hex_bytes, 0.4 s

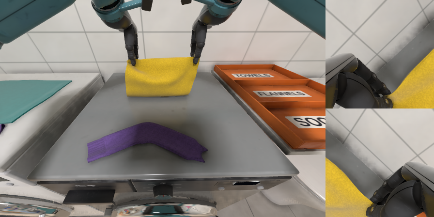R 107 103 381, 0 100 9, 0 -9 100, 0, tips 16 34 125, 21 49 125, 8 49 125. L -97 110 388, 0 99 10, 1 10 -99, 0, tips 15 -34 125, 21 -49 125, 3 -46 123. Base. Head 0 40. Camera 261, 0 65 76, 100 0 0

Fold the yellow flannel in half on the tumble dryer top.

809667929874802803FFF8008008008008008008008008008029B094D78B800801FFF800800800800800800800800800800800800800800
